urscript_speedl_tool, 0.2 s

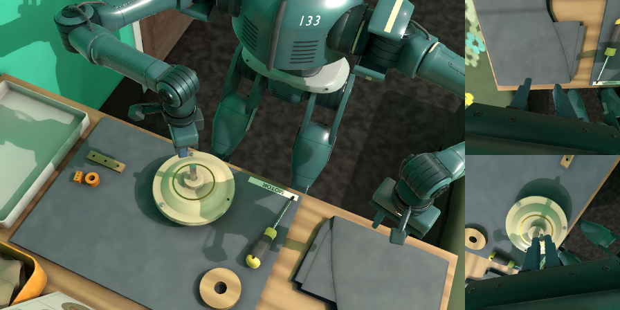R -74 916 617, -1 100 1, -29 -1 96, 10. L 346 913 432, 0 100 0, -77 0 64, 40. Base. Camera 1104, 3 83 55, 100 -4 0

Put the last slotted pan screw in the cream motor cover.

speedl(in_tool([-0.172, -0.139, 0.027, -0.03, 0.03, -0.72]), a=5) # right
rq_move(255) # right
speedl(in_tool([0.000, 0.000, 0.000, 0.00, 0.00, 0.00]), a=5) # left
rq_move(162) # left
set_base([0.000, 0.000, 0.00])
